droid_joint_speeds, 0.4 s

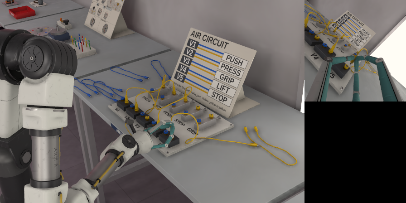R joints -30 5 6 123 137 17 -47, 496 -291 91, 96 -25 -13, -24 -96 13, 3, tips 0 -10 198, 6 5 198, -3 7 198. Torso joints 519. Base. Camera -669 -834 902, 78 41 -48, 43 -90 -7

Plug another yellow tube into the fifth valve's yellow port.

[0.02, 0.01, 0.00, -0.01, 0.01, 0.01, 0.00, 0.91, 0.000, 0.000, 0.000, 0.000, 0.000, 0.000, 0.000, 0.000, 0.000, 0.000, 0.000, 0.000, 0.000]
